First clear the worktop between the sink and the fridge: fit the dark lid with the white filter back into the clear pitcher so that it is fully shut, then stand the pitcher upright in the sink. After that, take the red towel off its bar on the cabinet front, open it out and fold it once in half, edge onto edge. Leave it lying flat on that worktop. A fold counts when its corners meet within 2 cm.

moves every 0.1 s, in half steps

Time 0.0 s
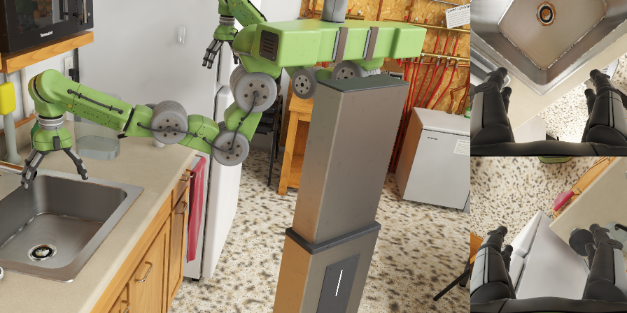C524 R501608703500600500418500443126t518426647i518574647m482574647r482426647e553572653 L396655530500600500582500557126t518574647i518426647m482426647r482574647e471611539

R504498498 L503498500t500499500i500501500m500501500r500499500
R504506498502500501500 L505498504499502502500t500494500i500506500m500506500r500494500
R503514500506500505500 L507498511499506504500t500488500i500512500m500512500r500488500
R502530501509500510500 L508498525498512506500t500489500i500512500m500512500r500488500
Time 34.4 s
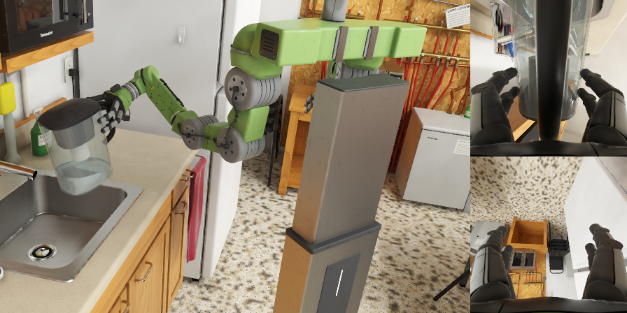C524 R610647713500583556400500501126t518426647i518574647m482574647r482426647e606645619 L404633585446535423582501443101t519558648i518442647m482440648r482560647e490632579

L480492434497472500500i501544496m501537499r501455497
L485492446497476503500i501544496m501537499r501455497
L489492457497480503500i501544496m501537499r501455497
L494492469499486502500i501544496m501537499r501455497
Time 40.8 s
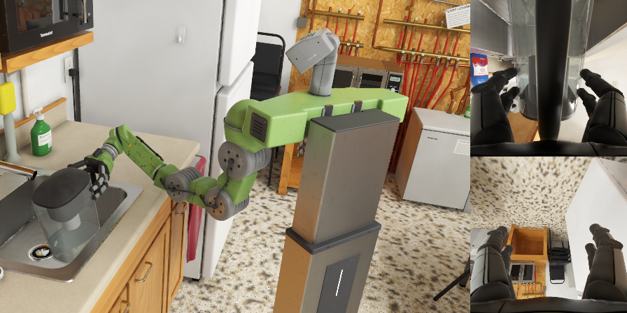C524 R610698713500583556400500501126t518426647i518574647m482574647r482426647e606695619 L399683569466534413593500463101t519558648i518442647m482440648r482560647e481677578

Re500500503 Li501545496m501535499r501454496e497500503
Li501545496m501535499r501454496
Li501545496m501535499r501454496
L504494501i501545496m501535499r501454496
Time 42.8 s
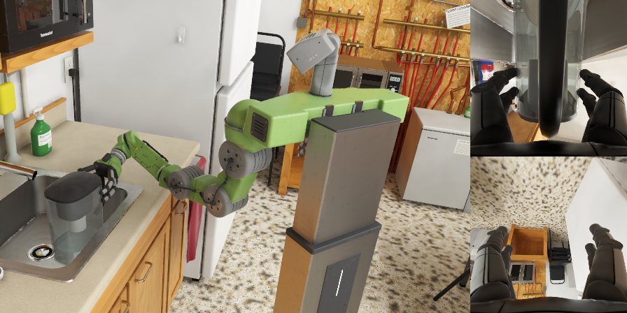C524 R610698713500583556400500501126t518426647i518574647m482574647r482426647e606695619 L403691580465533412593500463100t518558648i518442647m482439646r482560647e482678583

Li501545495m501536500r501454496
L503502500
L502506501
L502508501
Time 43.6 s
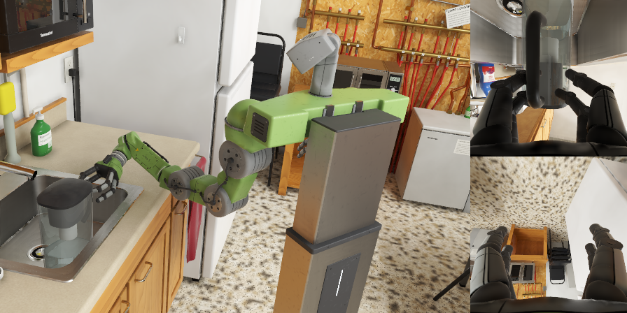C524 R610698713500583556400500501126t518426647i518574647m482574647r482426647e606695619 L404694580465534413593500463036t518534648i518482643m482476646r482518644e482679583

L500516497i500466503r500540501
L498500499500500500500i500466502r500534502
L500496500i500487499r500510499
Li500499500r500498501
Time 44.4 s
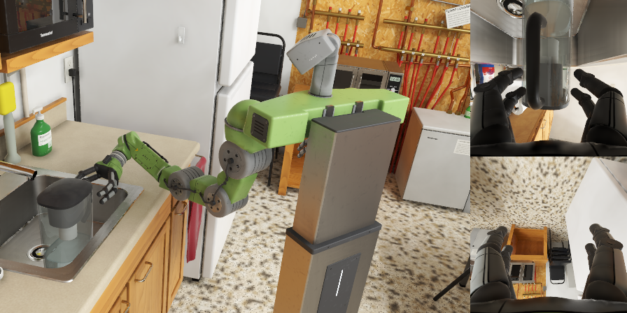C524 R610698713500583556400500501126t518426647i518574647m482574647r482426647e606696619 L403694580465535413593501463080t519548647i518452646m482452647r482548647e482679583

L502488504
L505474509
L508466515499502502500
L515460528497504500500
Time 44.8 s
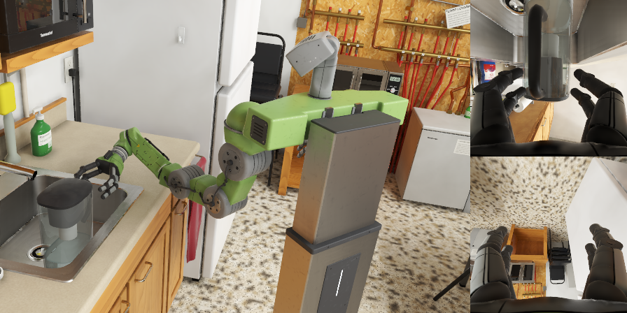C524 R610698713500583556400500501126t518426647i518574647m482574647r482426647e606697620 L404689583464534413593501462080t519548647i518452646m482452647r482548647e482678584

L519458542496506502500
L528458557496514502500
L536466563495520503500i500502500m500501500r500499500
L542472566493524505500t500494500i500508500m500507500r500494500
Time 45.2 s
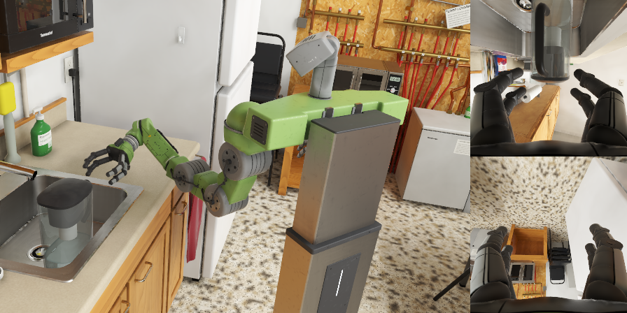C524 R610698713500583556400500501126t518426647i518574647m482574647r482426647e606697620 L409681595456531416589500453080t519548647i518452646m482453647r482548647e486675589

L547478565493530505500t500489500i500512500m500511500r500489500
L550482565493534505500i500512500m500511500r500489500e551520504
L550484565493534505500t500490500i500505500m500505500r500490500e551518501
L550486565493534505500t500495500i500505500m500505500r500495500e547518500
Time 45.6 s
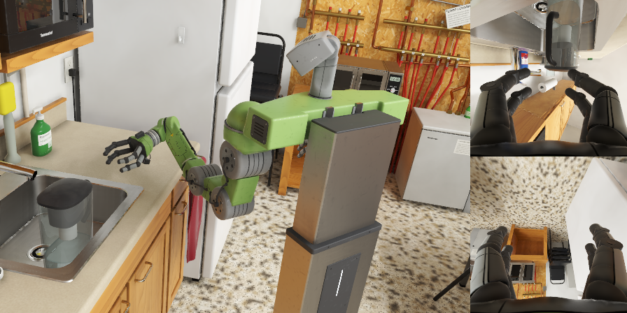C524 R610698713500583556400500501126t518426647i518574647m482574647r482426647e606697620 L419677610436525428575501434057t519537647i518464646m482463647r482537647e497678590

L551488563491534505500t500499500e547518497
L552488559486530504500t500494499i500512499m500512498r500490498
L554490558481524505500t500499500i500501500m500501500r500499500
L555494556475518505500i500499500m500499500
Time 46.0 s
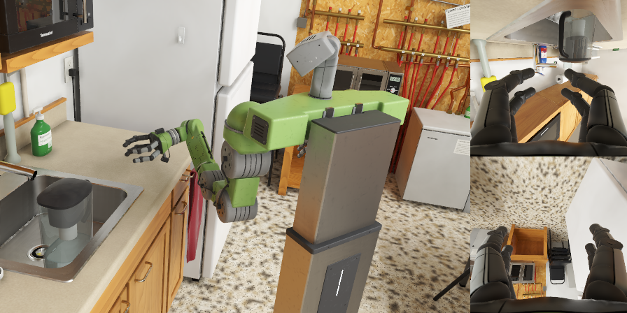C524 R610698713500583556400500501126t518426647i518574647m482574647r482426647e606697620 L430674624420516442558495419044t519531646i518471646m482470646r482530646e506682590

L557498553469512506500m500497500r500503500
L559498551465510505500m500499500
L560500550465508505500
L558498549465508505500
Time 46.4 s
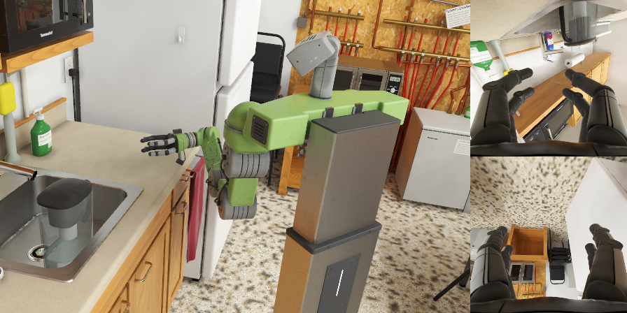C524 R610698713500583556400500501126t518426647i518574647m482574647r482426647e606697620 L443673637415500447552476418050t519533647i518467646m482467646r482533646e512682595

L558498549464508506500
L558500549464508506500
L558500549465508505500e525488523
L558498549463508503500e525488523
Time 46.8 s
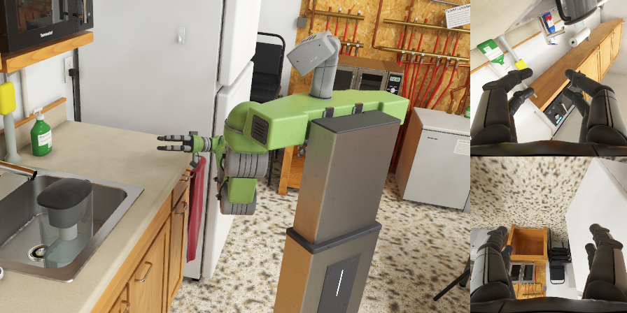C524 R610698713500583556400500501126t518426647i518574647m482574647r482426647e606696620 L455673648413483455548456424050t519533647i518467646m482467646r482533646e518680600

L558498549463508503500e526492522
L558500546465508505500e527496520
L557498545463510503500e527500515
L555498540464510499500e528506507
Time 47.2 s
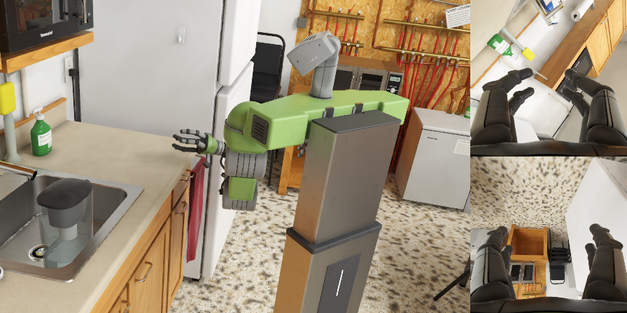C524 R610698713500583556400500501126t518426647i518574647m482574647r482426647e606697620 L468672660411470467545437436050t519533647i518467646m482467646r482533646e524679604

L554500535466508497500e527506505
L555500530464508496500
L554500529464508493500
L551502527465508492500
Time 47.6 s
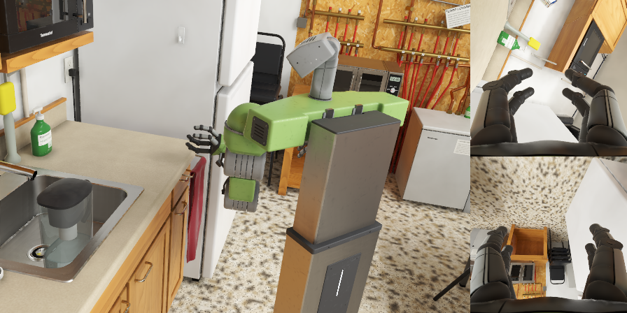C524 R610698713500583556400500501126t518426647i518574647m482574647r482426647e606697620 L479672667408466479540423450050t519533647i518467646m482467646r482533646e530680604

L552500525465508492500
L552500525465508492500
L552500528465508492500
L552502528465508492500
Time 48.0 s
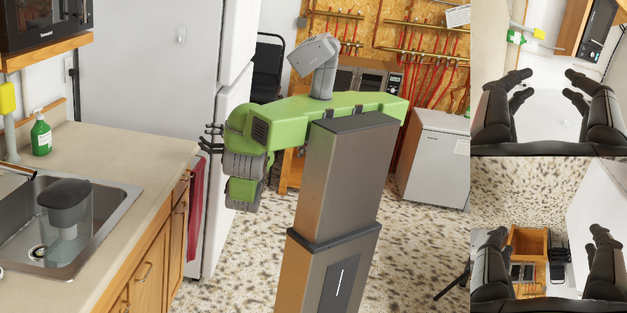C524 R610698713500583556400500501126t518426647i518574647m482574647r482426647e606697620 L491673675405469495531409474050t519533647i518467646m482467646r482533646e536679604

L551500527464508493500
L542500525470506498500
L532500521478502505500
L518502515485500511500
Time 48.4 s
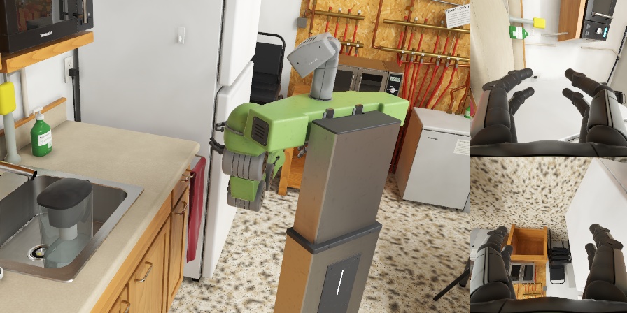C524 R610698713500583556400500501126t518426647i518574647m482574647r482426647e606697620 L501674681405470505529405494050t519533647i518467646m482467646r482533646e540676605

L508500512492498516500
L499500507497498516500
L497500503500498513500
L498500499
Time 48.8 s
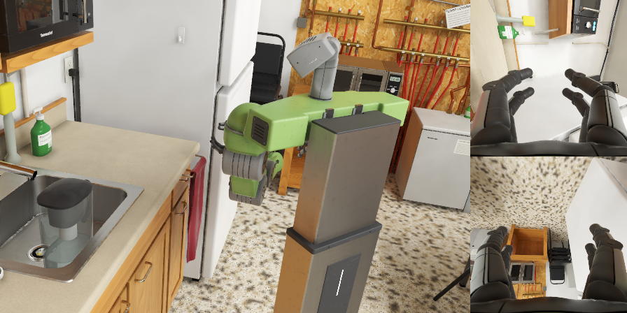C524 R610698713500583556400500501126t518426647i518574647m482574647r482426647e606697620 L502674684408460505540408498050t519533647i518467646m482467646r482533646e540676609

hold
hold
hold
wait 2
L495498496
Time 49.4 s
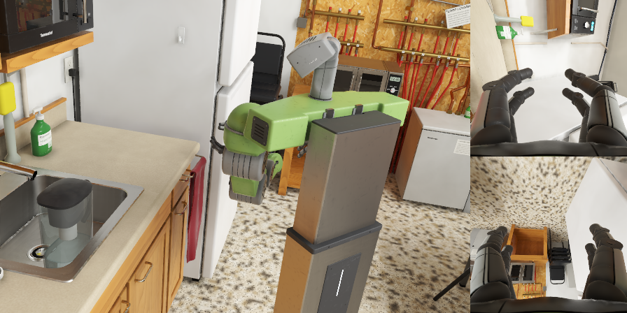C524 R610698713500583556400500501126t518426647i518574647m482574647r482426647e606697620 L502674684409460505540409498050t519533647i518467646m482467646r482533646e540676610

hold
hold
hold
L500500497
R500502497 L500504497
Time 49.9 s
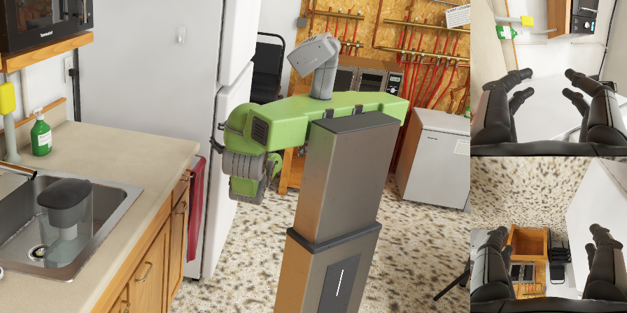C524 R610698713500583556400500501126t518426647i518574647m482574647r482426647e606697620 L501674684409460505540409498050t519533647i518467646m482467646r482533646e540676609

R500510497e500512500 L500510497e500512500
R500518497e500520503 L500516497e500520500
R500524497e500526503 L500522497e500526500
R500526497e500530503 L500528497e500530500
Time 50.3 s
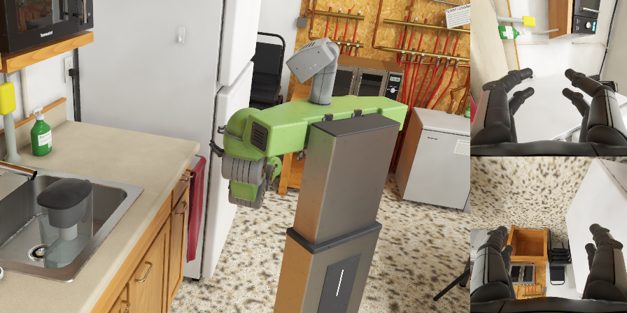C524 R610702713500583556400500501126t518426647i518574647m482574647r482426647e606701620 L501678684409460505540409498050t519533647i518467646m482467646r482533646e540680609

R500534497e500536503 L498536496e499536502
R500540497e500540500 L498540496e500538503
R498546499e500544497 L500546497e502540504
R500548497e500546497 L500548497e502542504
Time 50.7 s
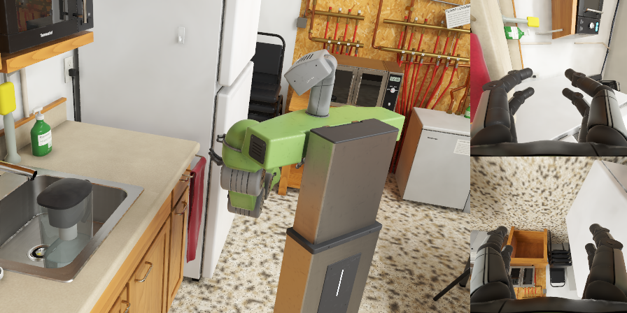C524 R610713713500583556400500501126t518426647i518574647m482574647r482426647e606710620 L501688684409460505540409498050t519533647i518467646m482467646r482533646e540688610

R500548497e500548500 L500548497e500544503
R500544497e499546502 L500544497e500544503
R498540499e500544503 L500540497e500544500
R498540499e500544503 L500540497e500542500
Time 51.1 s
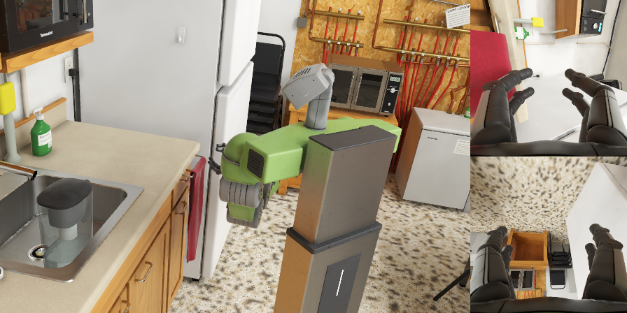C524 R610723713500583556400500501126t518426647i518574647m482574647r482426647e606720619 L501698684409460505540409498050t519533647i518467646m482467646r482533646e540698610

R500540497e500544503 L498542496e499544502
R500542497e500544500 L500542497e499544502
R500542497e500544500 L500542497e500542503
R500542497e500544500 L500542497e500542503
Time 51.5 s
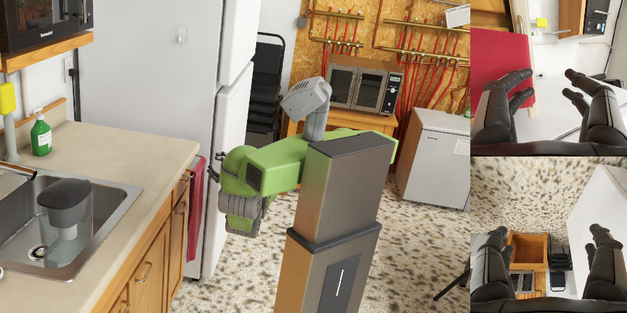C524 R610733713500583556400500501126t518426647i518574647m482574647r482426647e606729619 L501708684409460505540409498050t519533647i518467646m482467646r482533646e540708610

R500538497e500542503 L500540497e500542500
R500540497e499542502 L500542497e499542502
R498540499e499542502 L500540497e500542500
R498542499e500544500 L500542497e499542502
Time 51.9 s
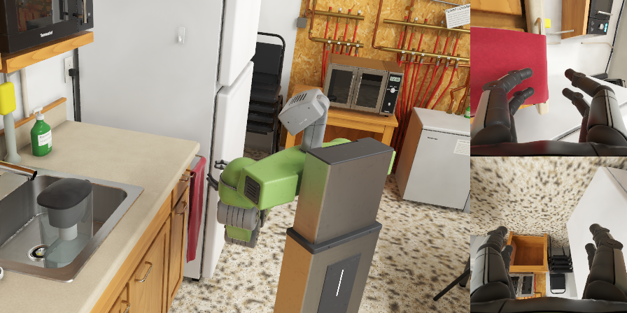C524 R610742713500583556400500501126t518426647i518574647m482574647r482426647e606739619 L501717684409460505540409498050t519533647i518467646m482467646r482533646e540717610

R500540497e500542503 L498542496e499542502
R500538497e502542501 L500538497e499540502
R500538497e500540503 L500538497e500540500
R500542497e500542500 L500540497e500540503
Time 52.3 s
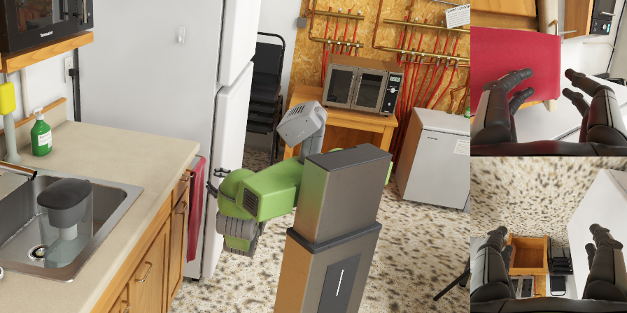C524 R610751713500583556400500501126t518426647i518574647m482574647r482426647e606748620 L501726684409460505540409498050t519533647i518467646m482467646r482533646e540726610

R500540497e500542500 L500542497e499542502
R498538499e500540503 L498538499e499542502
R498540499e499542502 L500540497e499542502
R501540498e500542500 L500540497e500540500
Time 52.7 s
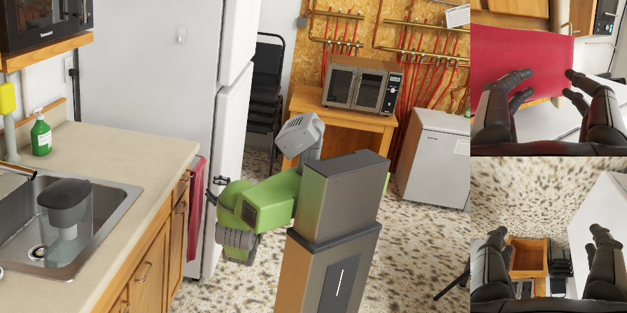C524 R610760713500583556400500501126t518426647i518574647m482574647r482426647e606757619 L501736684409460505540409498050t519533647i518467646m482467646r482533646e540735610

R501538498e502540501 L500538497e500540500
R500538497e500540500 L500540497e499538502
R498538499e500540500 L500540497e499538502
R498536499e500538503 L498536499e499538502
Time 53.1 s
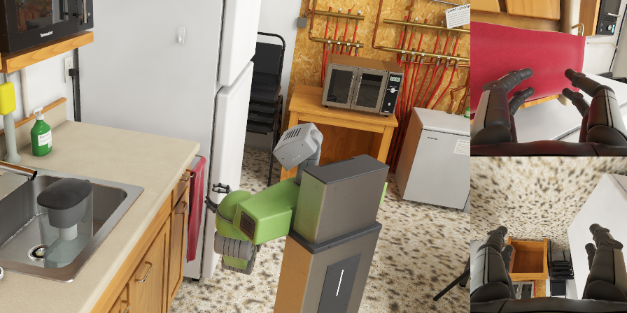C524 R610768713500583556400500501126t518426647i518574647m482574647r482426647e606766619 L501743684409460505540409498050t519533647i518467646m482467646r482533646e540744610

R500536497e500540503 L498536499e499538502
R500538497e500542500 L500538497e500540500
R500540497e500540500 L500538497e500540500
R498538499e500538500 L500538497e500540500
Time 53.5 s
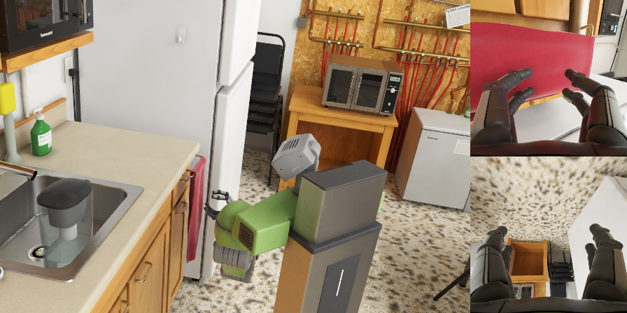C524 R610777713500583556400500501126t518426647i518574647m482574647r482426647e606774619 L501753684409460505540409498050t519533647i518467646m482467646r482533646e540753610

R500536500e500538503 L500536497e500538500
R501536498e500538503 L500538497e499538502
R500536497e500540500 L500538497e500538503
R500536497e500540500 L500536497e499538502
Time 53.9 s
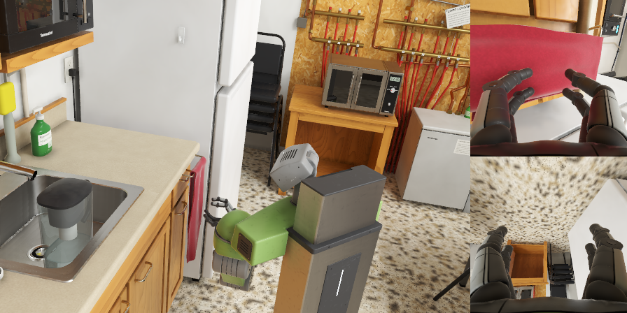C524 R610785713500583556400500501126t518426647i518574647m482574647r482426647e606783619 L501760684409460505540409498050t519533647i518467646m482467646r482533646e540761610

R498536499e500538500 L498534499e499538502
R498536499e500538500 L498536499e499538502
R500536497e502538501 L500536497e499536502
R501532498e500536503 L500534497e500536500
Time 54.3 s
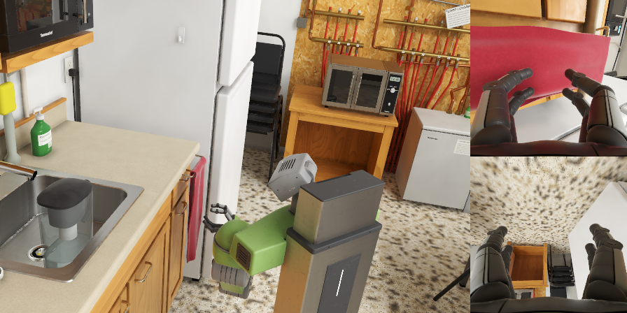C524 R610794713500583556400500501126t518426647i518574647m482574647r482426647e606791619 L501769684409460505540409498050t519533647i518467646m482467646r482533646e540769610

R500526500e501532506 L500528497e500534500
R498520499e501528506 L500520497e500532500
R500514497e500520503 L500512497e500522500
R501506498e500510503 L498506499e500510503
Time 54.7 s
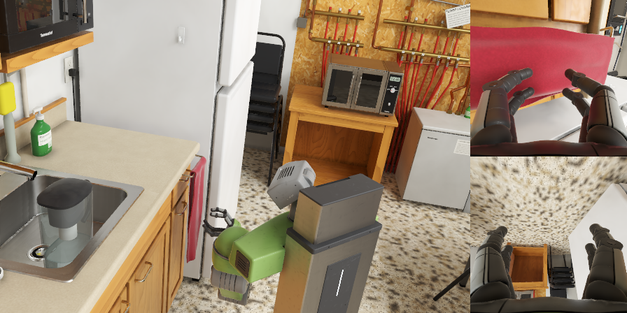C524 R610798713500583556400500501126t518426647i518574647m482574647r482426647e606797620 L501773684409460505540409498050t519533647i518467646m482467646r482533646e540776609

Re499504502 Le500502503
hold
hold
R498502499 L501502498
R498510499e500510500 L501510498e500510503
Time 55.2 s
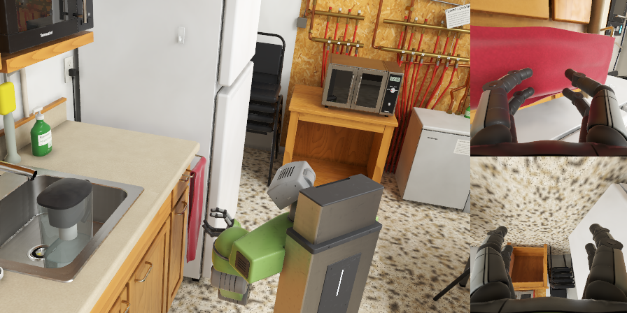C524 R610799713500583556400500501126t518426647i518574647m482574647r482426647e606797620 L501774684409460505540409498050t519533647i518467646m482467646r482533646e540776610

R500522497e500522500 L500522497e500522503
R501534498e500532497 L500534497e500530503
R500538500e501534496 L500538497e500532503
R498536499e500534497 L500536497e500532503
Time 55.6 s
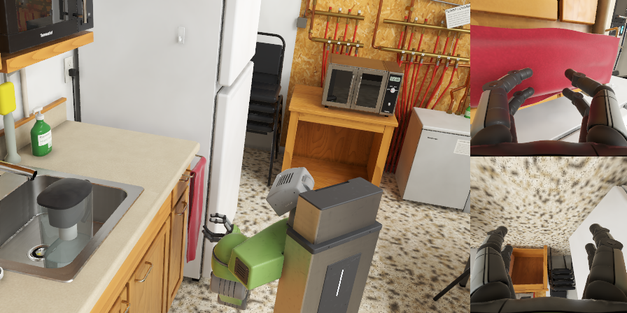C524 R610806713500583556400500501126t518426647i518574647m482574647r482426647e606803620 L501782684409460505540409498050t519533647i518467646m482467646r482533646e540782610

R500532497e500534500 L498532499e500532503
R500532497e500534500 L498534499e500532503
R500532500e500534500 L500534497e500534503
R500530500e500532500 L501530498e500532500
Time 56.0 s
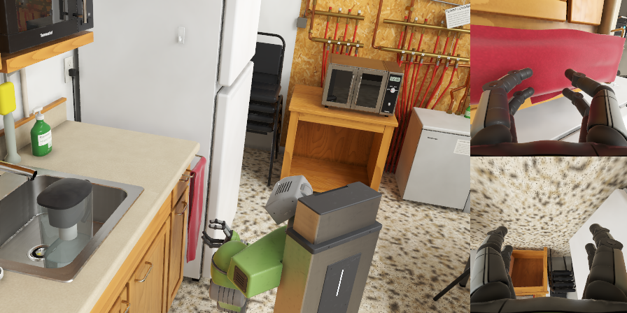C524 R610814713500583556400500501126t518426647i518574647m482574647r482426647e606811619 L501789684409460505540409498050t519533647i518467646m482467646r482533646e540789610

R500530497e500532500 L501530498e500532500
R500532497e500534500 L498532499e499532502
R498530499e500534503 L498530499e500534500
R500530500e500532503 L498530499e500534500
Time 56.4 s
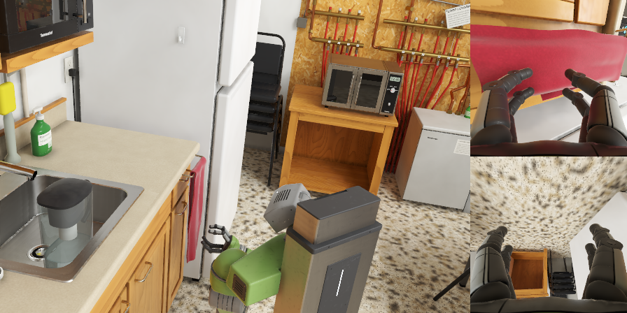C524 R610821713500583556400500501126t518426647i518574647m482574647r482426647e606818620 L501796684409460505540409498050t519533647i518467646m482467646r482533646e540796610

R500530500e500532500 L500532497e500532500
R501532498e500532500 L500532497e502530501
R500530497e500532500 L501530498e502530501
R498530499e500532500 L501530498e500532500
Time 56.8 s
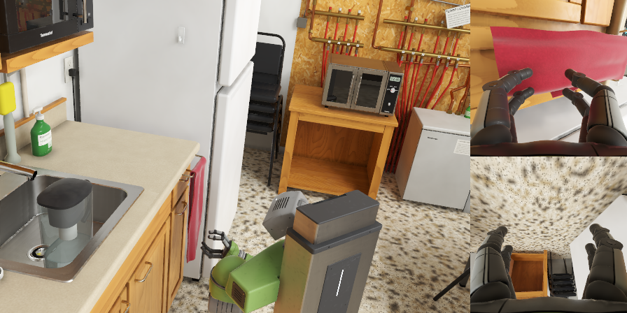C524 R610828713500583556400500501126t518426647i518574647m482574647r482426647e606825619 L501803684409460505540409498050t519533647i518467646m482467646r482533646e540803610

R498528499e500530503 L498528499e500532500
R500530500e500532500 L498530499e499532502
R501530498e500532500 L498532499e499532502
R501528498e500532500 L501530498e500532500
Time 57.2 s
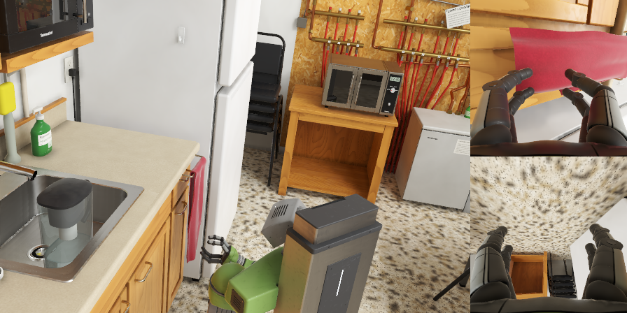C524 R610835713500583556400500501126t518426647i518574647m482574647r482426647e606832619 L501810684409460505540409498050t519533647i518467646m482467646r482533646e540810610

R498526499e500530503 L500526497e500532500
R498518499e499526507 L500518497e498528499
Re501516506 Le500518500
hold
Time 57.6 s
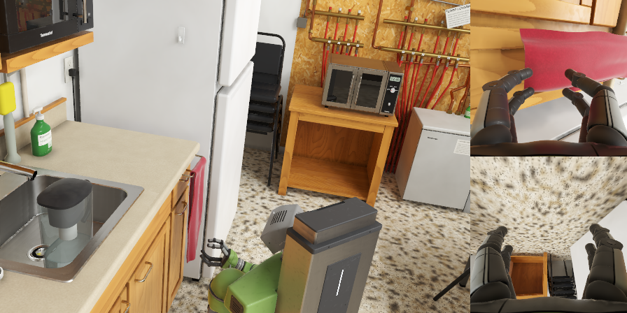C524 R610838713500583556400500501126t518426647i518574647m482574647r482426647e606837620 L501814684409460505540409498050t519533647i518467646m482467646r482533646e540816609

hold
hold
hold
L491504498500498503500
L481510497500496503500e491508511
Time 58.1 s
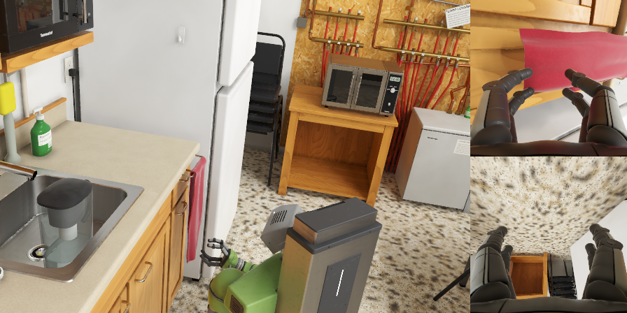C524 R610838713500583556400500501126t518426647i518574647m482574647r482426647e606837620 L501814683409459504541409499050t519533647i518467646m482467646r482533646e540816610

Re500502503 L467516499502492504500e486512514
L459518500501490506500
L451510503500492503500
L448504503500494500500
